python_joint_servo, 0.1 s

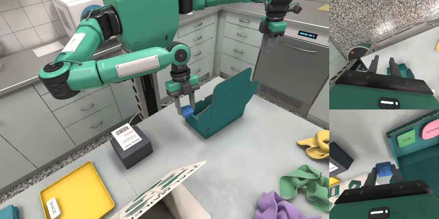R joints 86 38 -86 110 -108 91 -96, 591 -149 140, 26 -6 -96, 21 98 0, 43. L joints 93 54 -81 103 -86 100 -71, 578 301 221, 0 0 -100, 86 -50 0, 32. Torso joints 649. Camera 997 -460 625, -64 35 -68, 55 83 -10
right.servo_j([1.505, 0.668, -1.508, 1.922, -1.889, 1.581, -1.683])
right.gripper.move(0.043)
left.servo_j([1.621, 0.944, -1.421, 1.792, -1.502, 1.749, -1.240])
left.gripper.move(0.032)
torso.move(0.649)

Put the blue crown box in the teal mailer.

right.servo_j([1.496, 0.559, -1.517, 1.869, -1.906, 1.563, -1.709])
right.gripper.move(0.037)
